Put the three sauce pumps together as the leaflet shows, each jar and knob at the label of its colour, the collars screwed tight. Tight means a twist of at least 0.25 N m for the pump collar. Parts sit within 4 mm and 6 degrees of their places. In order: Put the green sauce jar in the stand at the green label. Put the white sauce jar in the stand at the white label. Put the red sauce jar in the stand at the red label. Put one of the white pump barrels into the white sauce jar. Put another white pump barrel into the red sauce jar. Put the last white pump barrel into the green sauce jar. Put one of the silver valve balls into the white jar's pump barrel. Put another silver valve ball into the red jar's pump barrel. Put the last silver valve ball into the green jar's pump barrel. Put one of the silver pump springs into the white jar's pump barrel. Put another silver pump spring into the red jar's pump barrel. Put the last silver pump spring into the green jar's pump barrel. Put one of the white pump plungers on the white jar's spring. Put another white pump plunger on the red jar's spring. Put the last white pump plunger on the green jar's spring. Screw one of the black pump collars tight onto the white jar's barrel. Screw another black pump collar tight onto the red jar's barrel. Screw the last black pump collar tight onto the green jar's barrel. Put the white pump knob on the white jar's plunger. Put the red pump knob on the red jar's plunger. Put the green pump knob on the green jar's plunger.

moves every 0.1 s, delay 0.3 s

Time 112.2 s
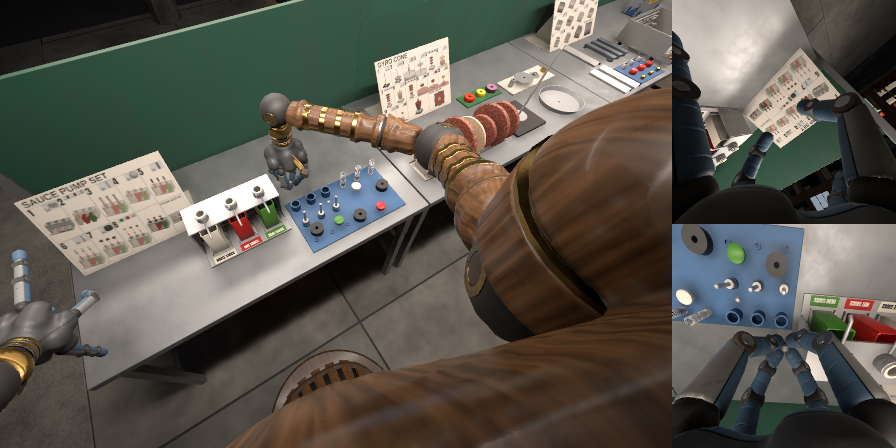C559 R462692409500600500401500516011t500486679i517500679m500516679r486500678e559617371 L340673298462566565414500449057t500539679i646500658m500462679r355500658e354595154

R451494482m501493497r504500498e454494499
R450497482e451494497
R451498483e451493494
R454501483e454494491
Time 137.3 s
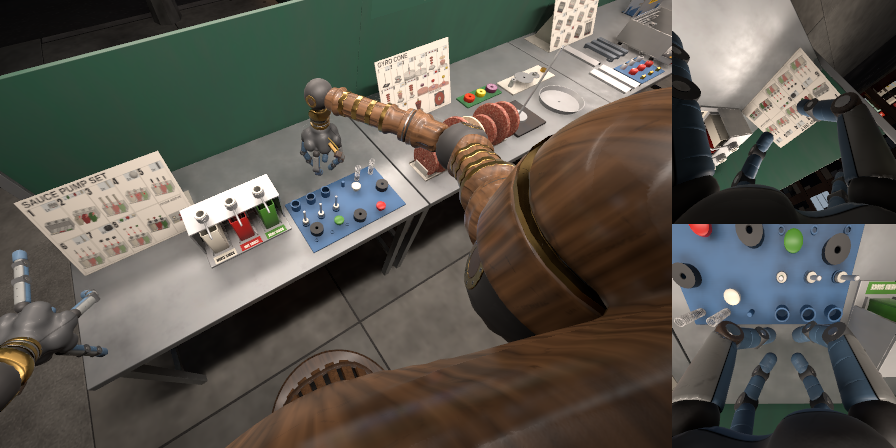C559 R490698434500600500403500524039t500470678i530500678m500530679r470500679e571616370 L340673298462566565414500449057t500539679i646500658m500462679r355500658e354595153

R546513525e508498498
R544515524e504499498
R533518517e498502499
R519521509e493505499
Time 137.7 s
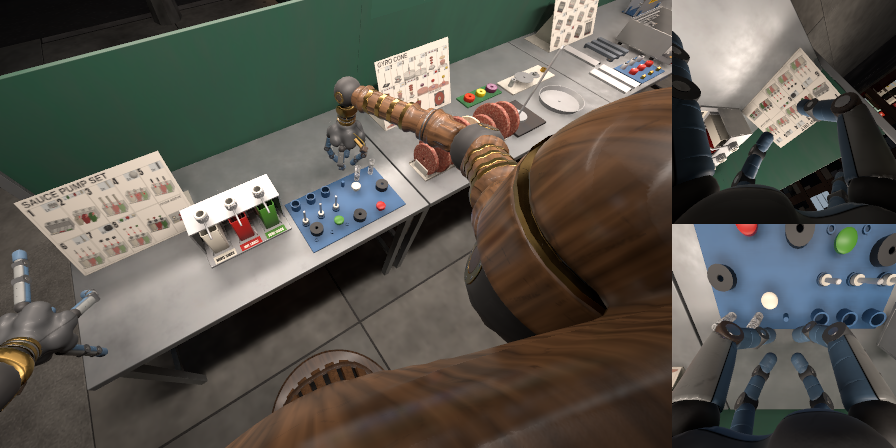C559 R511704445500600499403500524039t500470678i530500678m500530679r470500679e578615368 L340673298462566565414500449057t500539679i646500658m500462679r355500658e354595154

R508514502
R501505499
hold
hold
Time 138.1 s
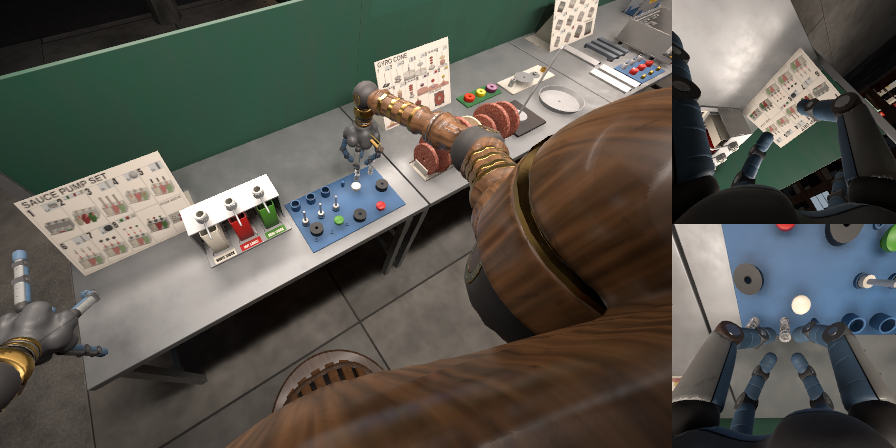C559 R523713452500600499403500524040t500470678i530500678m500530679r470500679e578616367 L340673298462566565414500449057t500539679i646500658m500462679r355500658e354595153

hold
hold
hold
hold
hold
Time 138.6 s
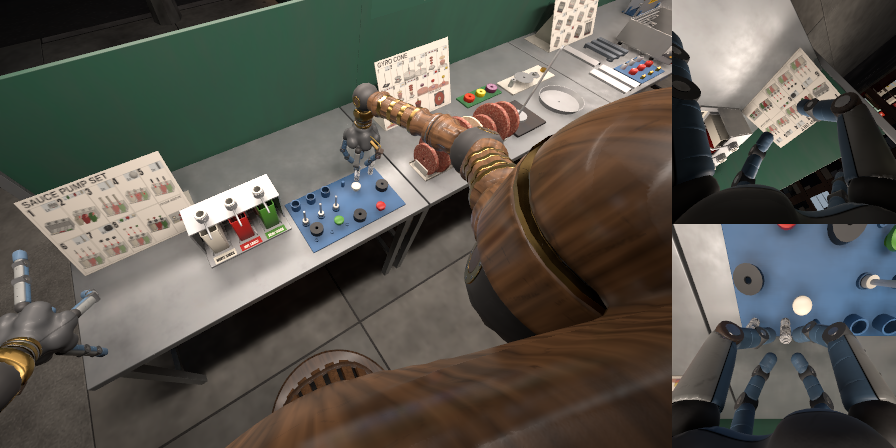C559 R523713452500600500403500524040t500470678i530500678m500530679r470500679e578617367 L340673298462566565414500449057t500539679i646500658m500462679r355500658e354595154

R500499499
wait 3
R499507499500499500500
R498516498t500502500i498500500m500497500r503500500
R498520498t500504500i496500500m500495500r505500500
R500518499
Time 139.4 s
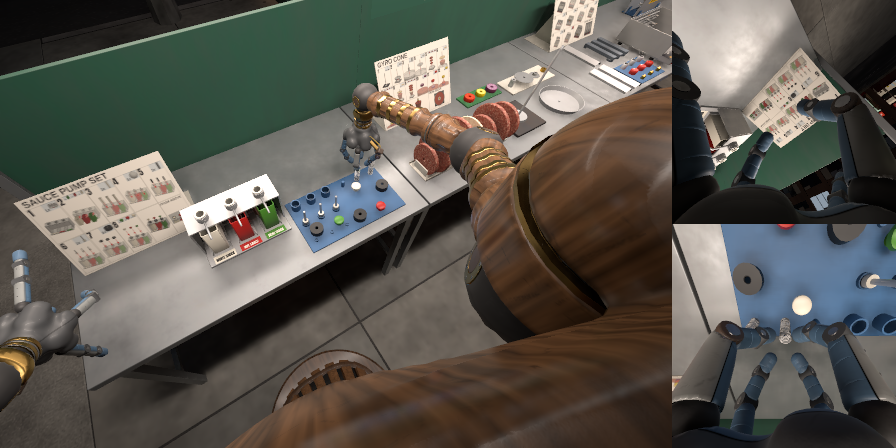C559 R523713452500600500403500524040t500470678i530500678m500530679r470500679e578617367 L340673298462566565414500449057t500539679i646500658m500462679r355500658e354595154

R500511499t500504500i496500500m500495500r505500500
Rt500504500i496500500m500495500r505500500
Rt500504500i496500500m500495500r505500500
Rt500504501i496500501m500495500r505500500
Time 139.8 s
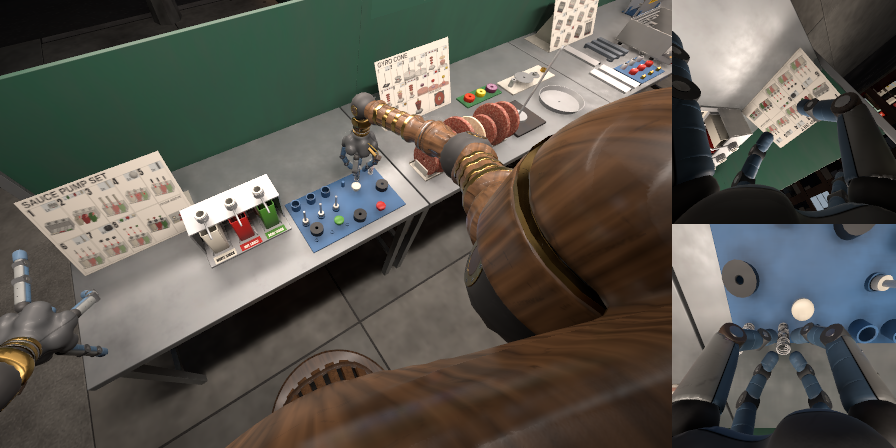C559 R522722452500600499403500523032t500474678i527500679m500526679r475500679e574620367 L340673298462566565414500449057t500539679i646500658m500462679r355500658e354595153

Rt500504501i495500501m500495500r505500500
Rt500505500i495500500m500495500r506500500
Rt500506500i493500500m500494500r506500500
Rt500502499i497500499m500497499r503500499
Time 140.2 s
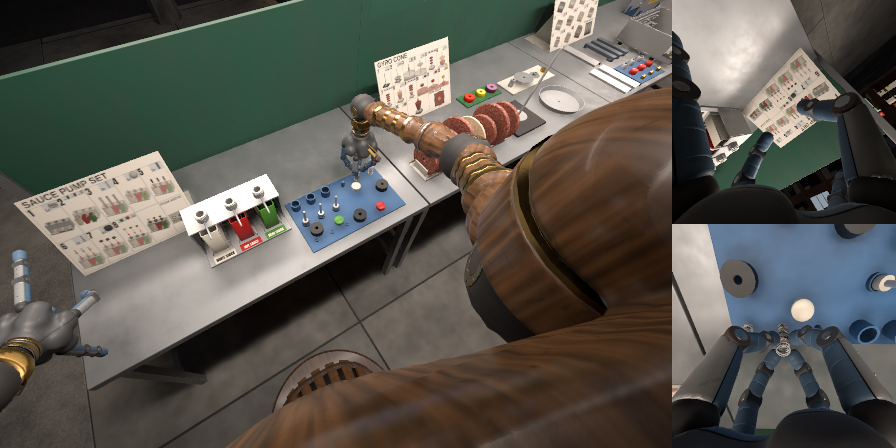C559 R521722452500600500403500524021t500479679i522500679m500520679r480500679e573620366 L340673298462566565414500449057t500539679i646500658m500462679r355500658e354595154

R501498499t500505497i492500496m500493496r507500496
R501488499t500507495i489500493m500489493r511500493
R500474499r510500494e509490503
R495463496e512486504
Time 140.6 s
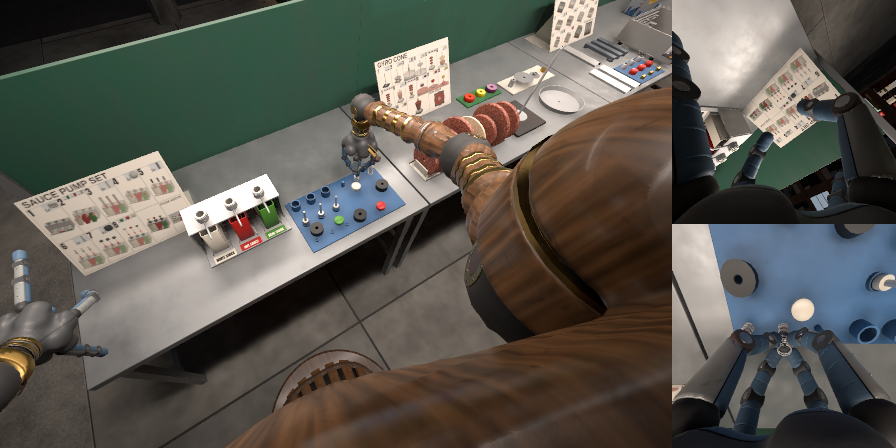C559 R522722452500600500403500524017t500481680i520500681m500518681r482500681e573620367 L340673298462566565414500449057t500539679i646500658m500462679r355500658e354595154

R488459491i491500495e509486505
R474465485m500491495e501490505
R463474481e491494506
R457480479e486497505
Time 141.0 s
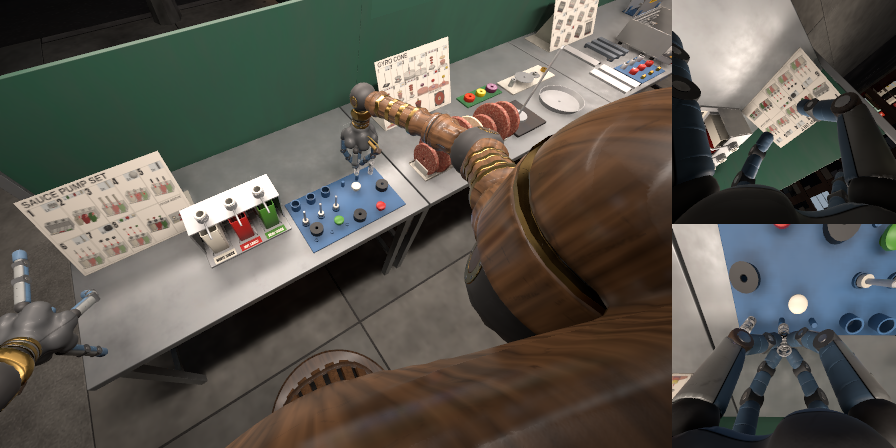C559 R520710451500600501403500524016t500482679i519500679m500517679r483500679e578617367 L340673298462566565414500449057t500539679i646500658m500462679r355500658e354595153

R458482477e485498505
R459482475e485498505
R459481475e483497506
R459481476e480497506
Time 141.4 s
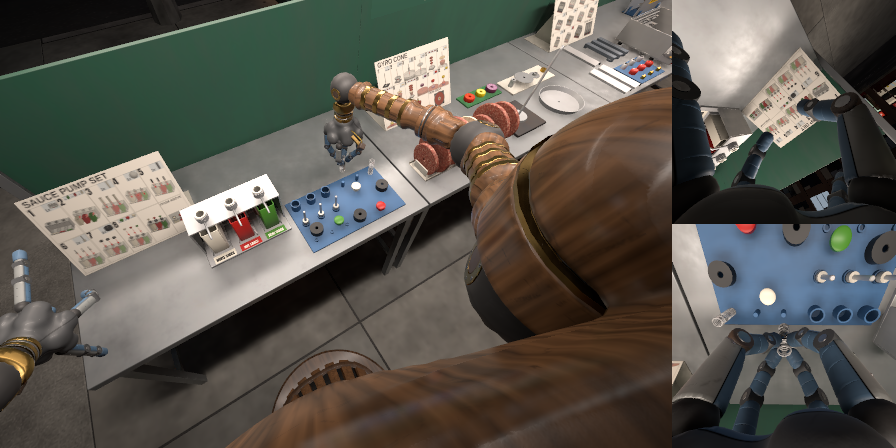C559 R503699443500600501403500524016t500482679i519500679m500518679r483500679e578614369 L340673298462566565414500449057t500539679i646500658m500462679r355500658e354595154

R460481477e478496507
R460481477e477495507
R460480477e475495507
R460480476e474495506
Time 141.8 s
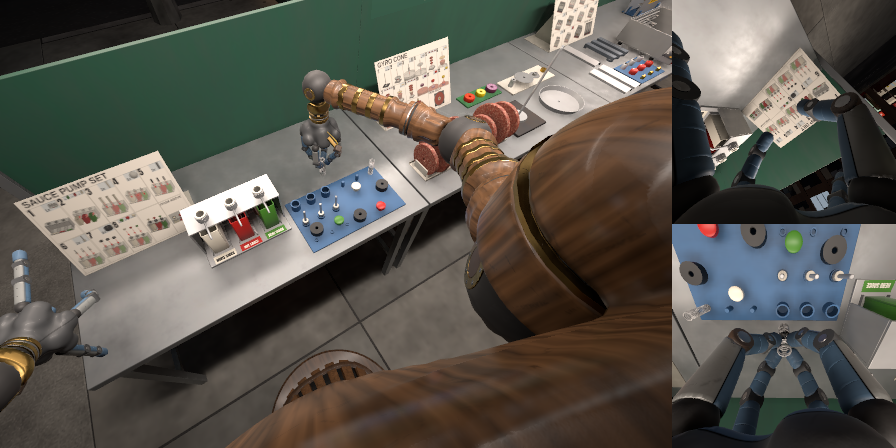C559 R485691432500600501403500524016t500482679i519500679m500518679r483500679e571613371 L340673298462566565414500449057t500539679i646500658m500462679r355500658e354595154

R460482476e472495506
R459483477e469493506
R459483477e467493505
R459484477e466494503
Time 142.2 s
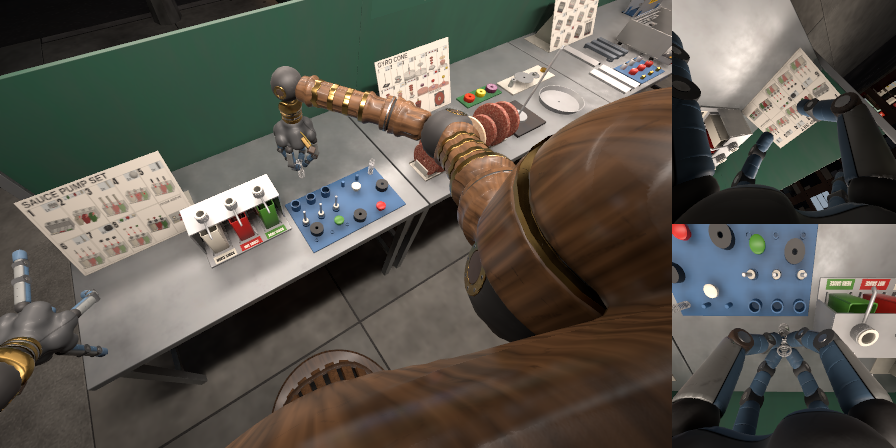C559 R466682421500600500403500524016t500482679i519500679m500518679r483500679e561611374 L340673298462566565414500449057t500539679i646500658m500462679r355500658e354595154

R459485477500500501500e465495502
R459486476e464494501
R459488475e463493500
R457492475e459494498
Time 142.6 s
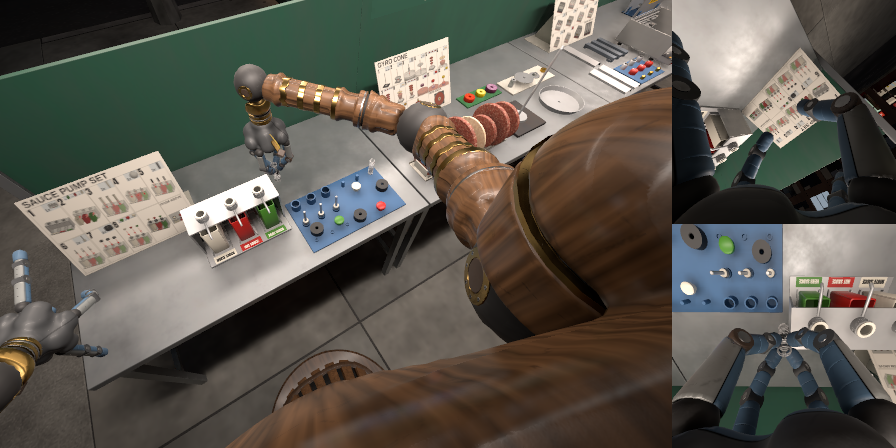C559 R447675411500600500403500524016t500482679i519500679m500518679r483500679e548608376 L340674298462566565414500449057t500539679i646500658m500462679r355500658e354595154

R456495477e457493496
R457496477
R461499478
R472508483
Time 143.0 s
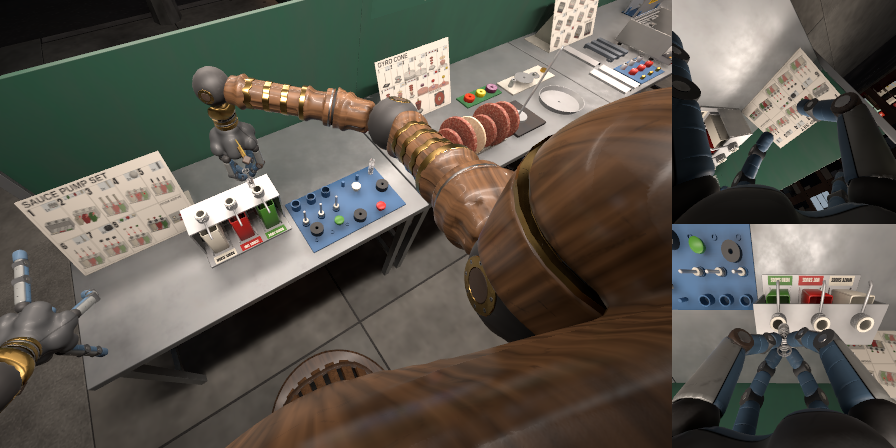C559 R428671400500600500403500524016t500482679i519500679m500518679r483500679e532605376 L340673298462566565414500449057t500539679i646500658m500462679r355500658e354595154

R484513490
R494511496
R501505499
R503502499
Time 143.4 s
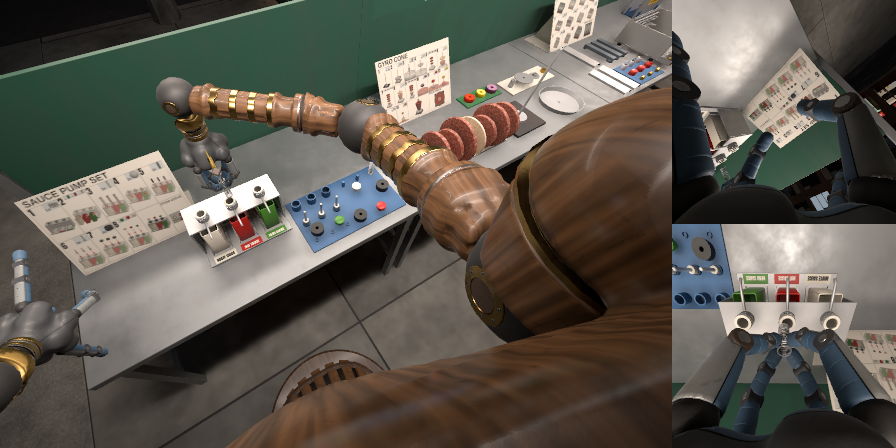C559 R412673392501600500403501524016t500482679i519500679m500518679r483500679e516604373 L341674298462566565414500449057t500539679i646500658m500462679r355500658e355595154

hold
hold
hold
hold
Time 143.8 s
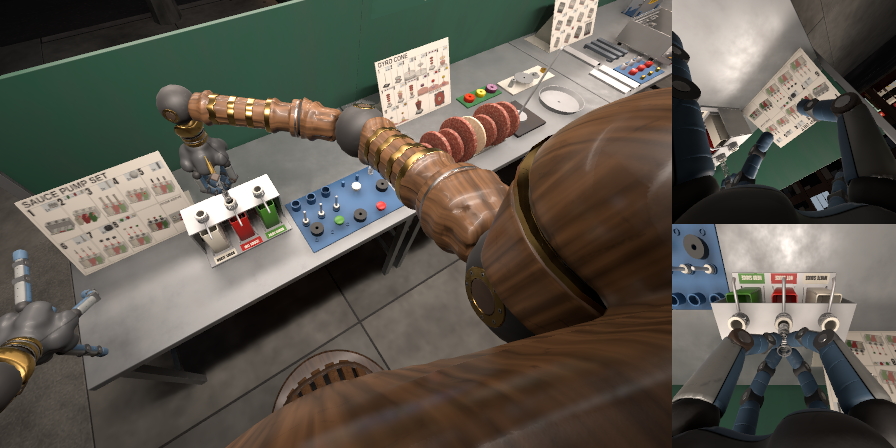C559 R411676391500600500403500524016t500482679i519500679m500518679r483500679e514606371 L341673298462566565414500449057t500539679i646500658m500462679r355500658e354595154

hold
R503499500
hold
hold
R502499499
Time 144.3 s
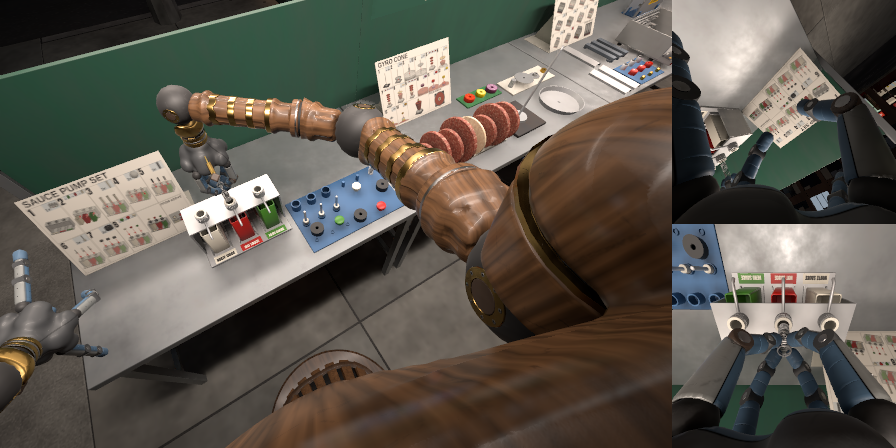C559 R411676391500600500403500524016t500482679i519500679m500518679r483500679e514606371 L340673298462566565414500449057t500539679i646500658m500462679r355500658e355595154

Rt500506497i491501496m499490495r510500494
hold
R502500500
R502502500
R501507500
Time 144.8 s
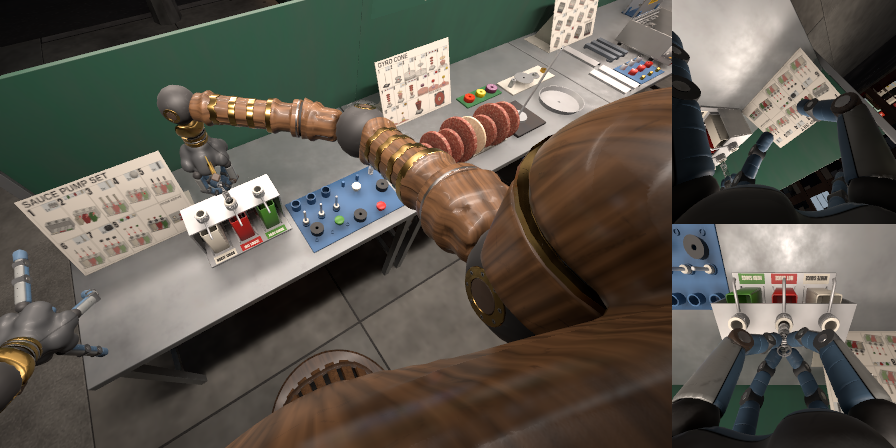C559 R411676391500600500403500524016t500482679i519500679m500518679r483500679e515606371 L340673298462566565414500449057t500539679i646500658m500462679r355500658e355595154

R501510499
R502507499
hold
hold
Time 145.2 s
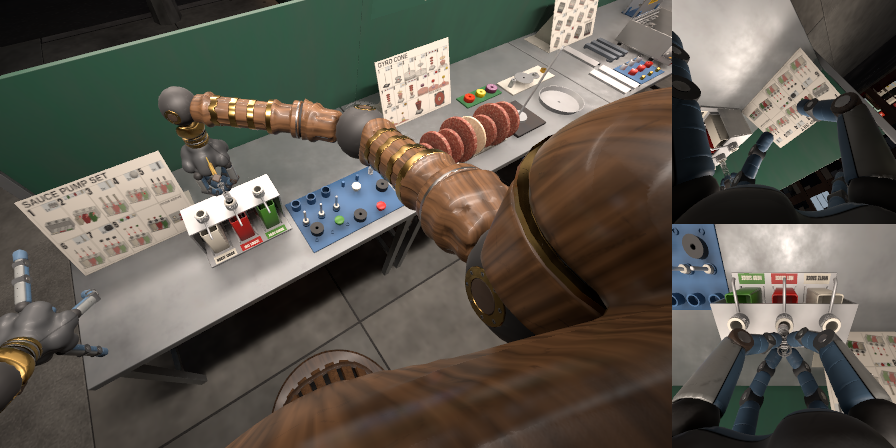C559 R411677392500600500403500524016t500482679i519500679m500518679r483500679e514607371 L340673298462566565414500449057t500539679i646500658m500462679r355500658e354595154

hold
hold
hold
R501507500
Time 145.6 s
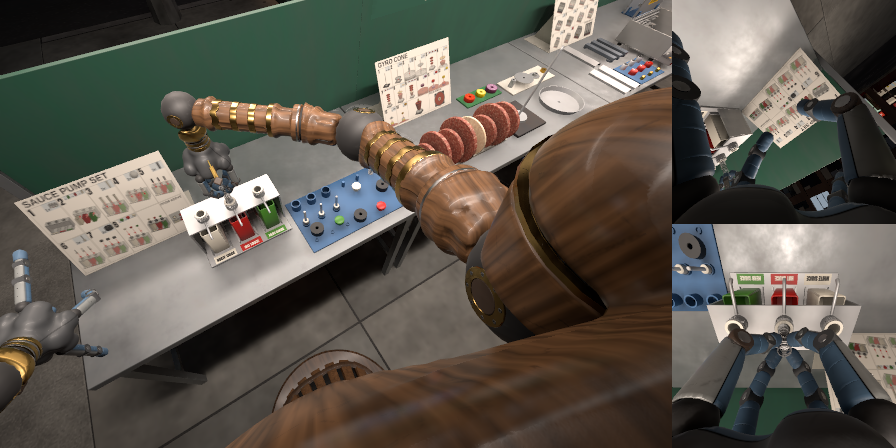C559 R412680391500600500403500524016t500482679i519500679m500518679r483500679e515608371 L340673298462566565414500449057t500539679i646500658m500462679r355500658e355595154

R502515500t500511494i484500491m500483490r517500490e496503497
R503521499t500517490i475500484m500474483r526500483e496506496
R503522499t500515491i478500487m500478486r522500486e496508495
R503521498t500505498i493500497m500493497r507500497
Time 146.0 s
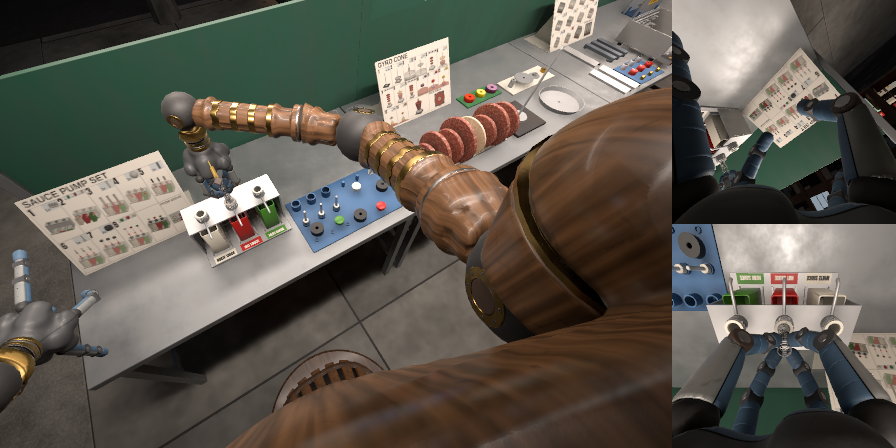C559 R411680392500600500403500524016t500482679i519500679m500518679r483500679e514608370 L340673298462566565414500449057t500539679i646500658m500462679r355500658e355595154

R502517498t500499501i501500501m500501501r499500501
R501509499t500498500i502500500m500502500r498500500
Rt500498500i502500500m500502500r498500500
Rt500498499i503500500m500503500r498500499
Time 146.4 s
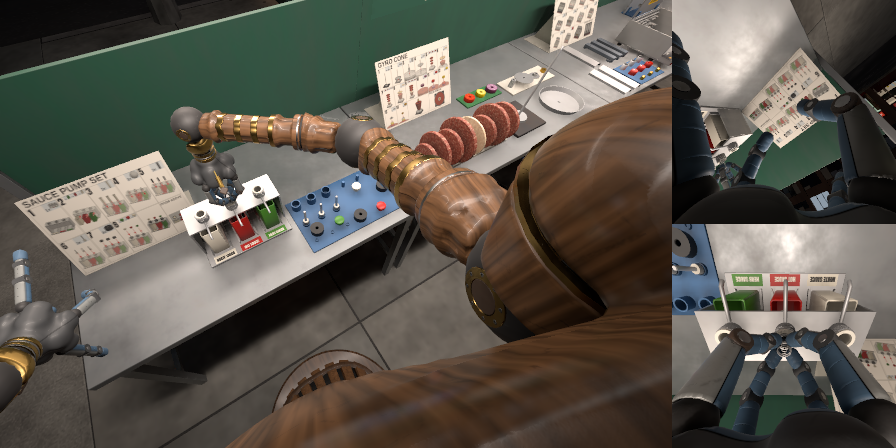C559 R412690392500600500403500524015t500482678i518500679m500517678r483500678e514612369 L340673298462566565414500449057t500539679i646500658m500462679r355500658e355595154

Rt500494500i507500500m500507500r493500500
Rt500495500i508500500m500508500r492500500
R502500499m500509501
Ri502500501m501505501r498500501
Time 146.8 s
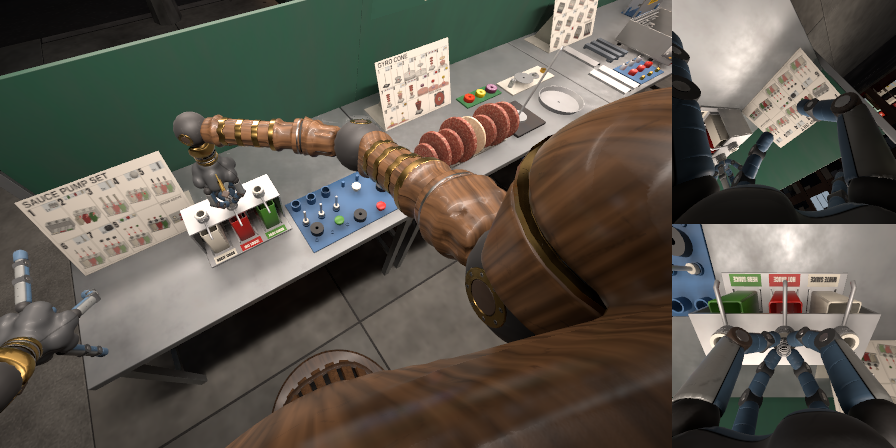C559 R412693392500600500403500524020t500479679i520500679m500519679r481500679e514613368 L340673298462566565414500449057t500539679i646500658m500462679r355500658e354595154

Ri499500500m501500500
R502497500m500498500r501500500
R507490503
R514482507t500498500i502500500m500501500r498500500
